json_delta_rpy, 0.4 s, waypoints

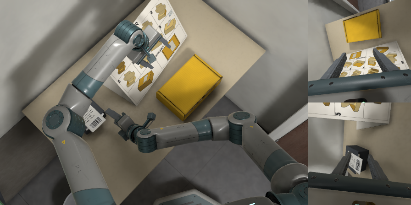R 597 200 935, 65 40 -64, -56 -32 -77, 56. L 726 -27 1126, 6 -38 -92, -47 80 -37, 90. Base. Camera 154 129 2368, 30 -7 -95, -26 -97 -1

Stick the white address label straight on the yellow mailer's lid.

{"right": {"position": {"x": -6.7, "y": 9.3, "z": 2.5}, "rotation": {"roll": -0.6, "pitch": -0.4, "yaw": 0.0}}, "left": {"position": {"x": -7.1, "y": 11.8, "z": 5.2}, "rotation": {"roll": -0.6, "pitch": -0.4, "yaw": 0.1}}, "base": {"forward": -36.5, "left": 42.9, "turn_left": 0.1}}
